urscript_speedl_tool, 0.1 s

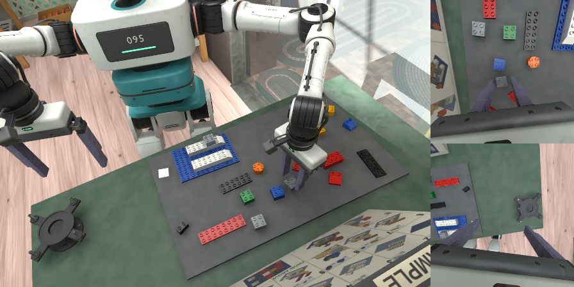R -379 481 356, 0 100 0, -99 0 -13, 128. L 145 672 404, 0 100 0, -54 0 84, 47. Base. Camera 718, -8 77 63, 99 10 0

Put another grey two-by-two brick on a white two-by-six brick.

speedl(in_tool([0.000, 0.000, 0.000, 0.00, 0.00, 0.00]), a=5) # right
rq_move(0) # right
speedl(in_tool([0.000, -0.005, 0.043, 0.00, 0.00, 0.00]), a=5) # left
rq_move(160) # left
set_base([0.000, 0.000, 0.00])
